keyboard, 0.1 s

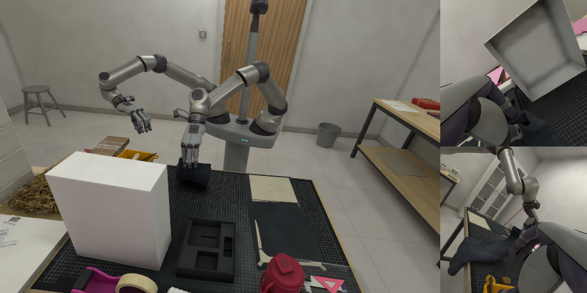R -324 483 938, 39 88 -28, 71 -48 -52, 59, tips 16 14 137, 26 89 138, 5 90 138, -15 91 134. L -85 475 669, -2 98 -17, 6 17 98, 0, tips 16 -39 137, 23 -54 138, 5 -54 138, -12 -52 134. Camera 654, 4 50 86, 100 -7 0

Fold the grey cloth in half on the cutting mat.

L> f6 s5 k1
